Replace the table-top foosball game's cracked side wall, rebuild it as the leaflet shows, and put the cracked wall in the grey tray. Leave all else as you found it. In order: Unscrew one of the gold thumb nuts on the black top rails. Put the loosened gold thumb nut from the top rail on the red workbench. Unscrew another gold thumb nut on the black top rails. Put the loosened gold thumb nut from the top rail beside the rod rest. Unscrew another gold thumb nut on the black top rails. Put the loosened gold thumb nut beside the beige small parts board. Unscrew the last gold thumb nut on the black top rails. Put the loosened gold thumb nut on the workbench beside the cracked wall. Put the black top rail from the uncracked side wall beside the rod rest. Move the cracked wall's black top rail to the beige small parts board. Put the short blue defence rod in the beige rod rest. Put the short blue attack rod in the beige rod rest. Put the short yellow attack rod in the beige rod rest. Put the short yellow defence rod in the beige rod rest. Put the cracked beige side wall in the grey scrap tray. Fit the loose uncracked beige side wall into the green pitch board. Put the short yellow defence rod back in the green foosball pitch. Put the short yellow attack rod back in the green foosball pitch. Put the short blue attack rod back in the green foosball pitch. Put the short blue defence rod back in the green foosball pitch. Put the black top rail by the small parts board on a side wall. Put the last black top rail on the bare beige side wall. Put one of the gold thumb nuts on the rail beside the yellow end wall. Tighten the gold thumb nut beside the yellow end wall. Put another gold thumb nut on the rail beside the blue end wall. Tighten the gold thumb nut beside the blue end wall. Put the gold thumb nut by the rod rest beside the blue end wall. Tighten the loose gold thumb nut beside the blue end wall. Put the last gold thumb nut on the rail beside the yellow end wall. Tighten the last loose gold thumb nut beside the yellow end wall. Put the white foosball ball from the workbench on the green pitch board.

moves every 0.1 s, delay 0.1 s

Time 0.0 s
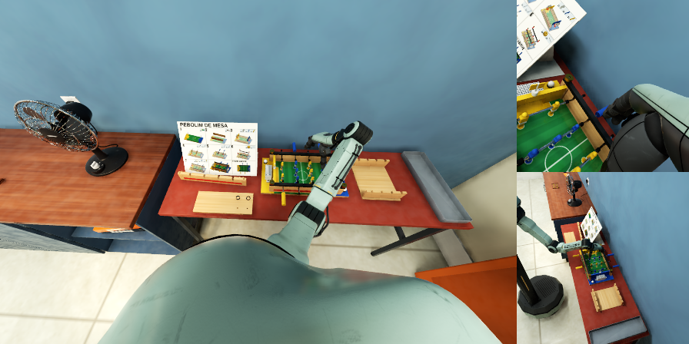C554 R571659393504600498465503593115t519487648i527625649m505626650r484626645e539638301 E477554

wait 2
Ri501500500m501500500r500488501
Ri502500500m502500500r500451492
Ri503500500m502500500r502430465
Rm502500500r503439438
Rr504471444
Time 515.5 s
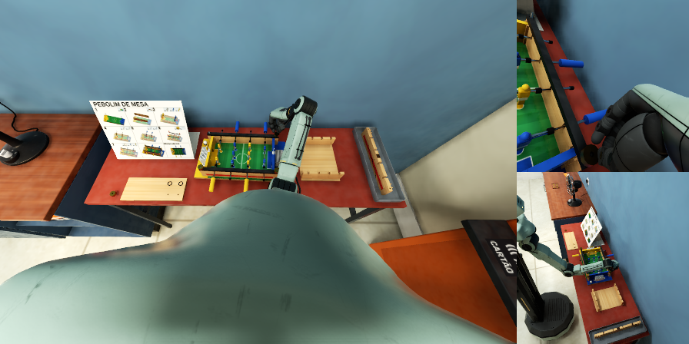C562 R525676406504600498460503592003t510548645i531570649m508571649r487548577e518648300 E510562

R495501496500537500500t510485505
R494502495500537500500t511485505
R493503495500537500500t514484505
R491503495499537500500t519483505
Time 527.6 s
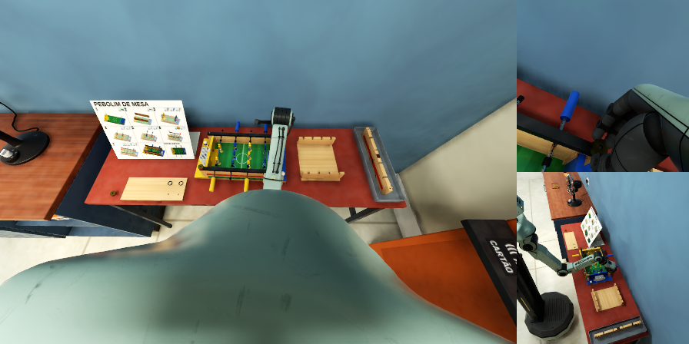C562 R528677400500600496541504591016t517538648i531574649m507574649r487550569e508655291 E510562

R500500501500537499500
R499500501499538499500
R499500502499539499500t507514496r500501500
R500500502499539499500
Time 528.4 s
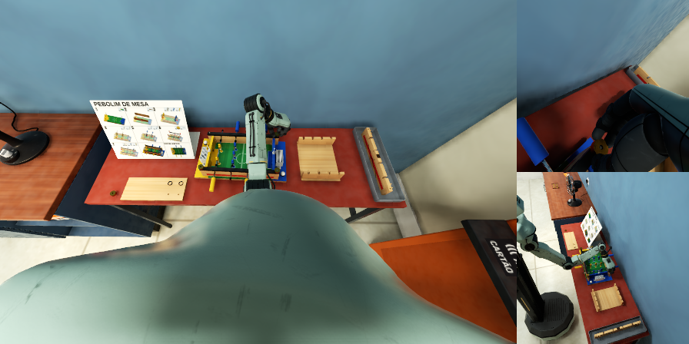C562 R527677397498600497597503526017t515538648i531574649m507575649r487552568e500648304 E510562

R500500501499514500500
R500500502499527500500t508511497i498494498m500495498
R500499502500520499500t502504500i499498500m500499500
R500499502t500499500i500501500m500501500
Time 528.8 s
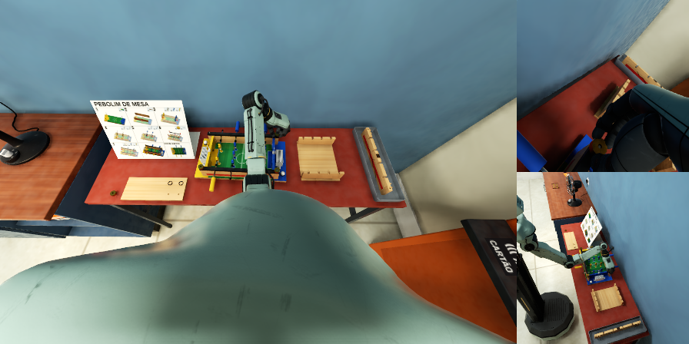C562 R527677397497600497600503503017t518538648i531574649m507574649r487552568e499643310 E510562

Rm500501500
Rm500501500
Rt499499500i500501500m500502500
Rt499498500i500503500m500504500
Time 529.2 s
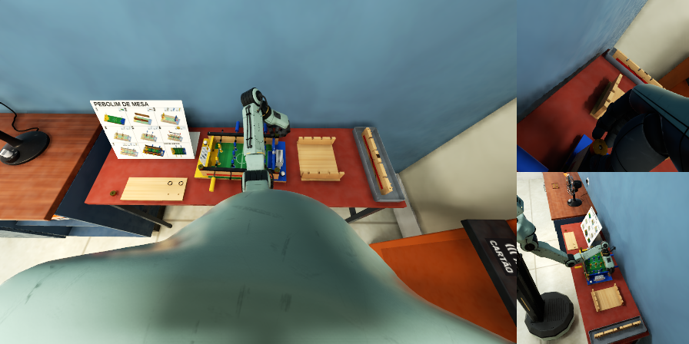C562 R527676397497600497600503500020t517536648i531575650m507576649r487552568e499642311 E510562

Rt500493500i500507500m501508500r500499503
Rt502491500i500509500m501510500r500499506
Rm501506500r500499506
Rt502496500r500499507
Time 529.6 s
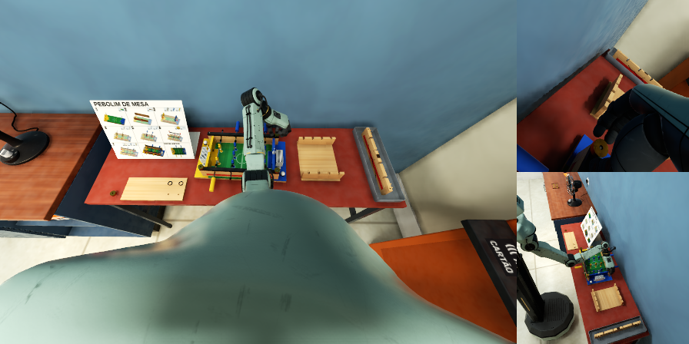C562 R527676397497600497600503500036t517529648i531583650m508585649r487551572e499642311 E510562

Rr500499506
Rt501500500r500498505
hold
hold
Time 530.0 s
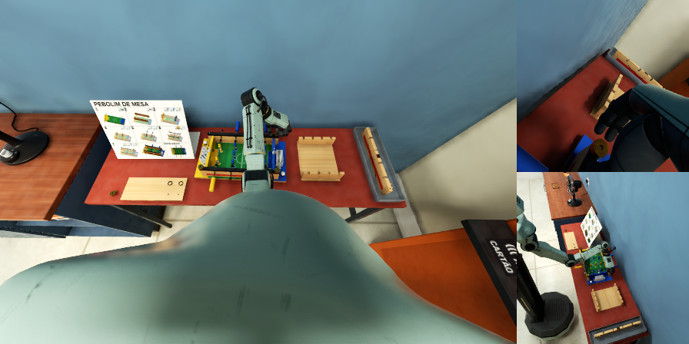C562 R527676397497600497600503500040t519527648i531585650m508586649r487549578e499642310 E510562

R500492500t501498500i500502500m500501500
R498485500500499500500
R489483498500494500500
R476485496500488499500
